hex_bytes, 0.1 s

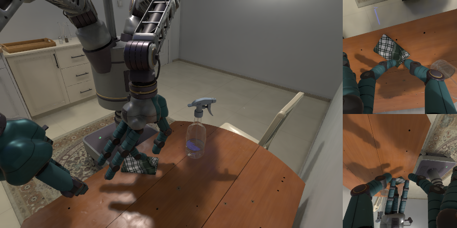R -265 432 350, 26 91 33, -81 2 59, 55, tips 0 -43 232, 37 164 207, 0 41 235, -37 161 210. L -72 498 532, 3 100 -3, 81 -1 59, 26, tips 0 30 231, 37 -164 207, 0 -25 233, -37 -162 208. Camera 1354, 1 53 85, 100 -2 0

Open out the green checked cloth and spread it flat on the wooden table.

800800800800800800B9B8008008008008008008008008008008008007FF806842800800800F088007BF7DF80082380D8008827CE80083482C
